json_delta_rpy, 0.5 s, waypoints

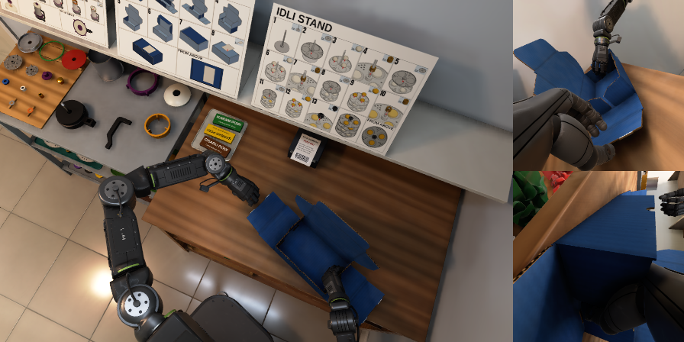R 528 -128 824, 72 -8 -69, 9 100 -2, 0, tips 14 33 104, 18 42 105, 7 43 105, -10 43 101, -23 41 91. L 492 259 916, 3 -21 -98, -17 96 -21, 18, tips 13 -25 104, 18 -55 105, 4 -56 105, -11 -56 102, -23 -58 92. Base. Camera 250 -7 2122, 27 24 -93, 67 -74 0

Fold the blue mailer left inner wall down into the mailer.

{"right": {"position": {"x": 0.4, "y": -1.2, "z": -6.0}, "rotation": {"roll": 0.2, "pitch": -0.2, "yaw": -0.2}, "thumb": {"thumb_x": 6.3, "thumb_y": 34.5, "thumb_z": -21.0}, "index": {"index_x": -2.2, "index_y": -19.5, "index_z": -10.8}, "middle": {"middle_x": -2.4, "middle_y": -7.0, "middle_z": -3.0}, "ring": {"ring_x": -0.4, "ring_y": -1.2, "ring_z": -0.3}, "little": {"little_x": -0.1, "little_y": -3.0, "little_z": -1.0}}, "left": {"position": {"x": 4.9, "y": 2.5, "z": -61.1}, "rotation": {"roll": 1.8, "pitch": 0.3, "yaw": -0.5}, "grip": 0.20, "thumb": {"thumb_x": -0.1, "thumb_y": -0.2, "thumb_z": 0.2}, "index": {"index_x": 0.0, "index_y": 1.2, "index_z": 0.7}, "middle": {"middle_x": 0.0, "middle_y": 2.2, "middle_z": 0.3}, "ring": {"ring_x": 0.0, "ring_y": 2.0, "ring_z": 0.0}, "little": {"little_x": 0.0, "little_y": 2.0, "little_z": 0.0}}}
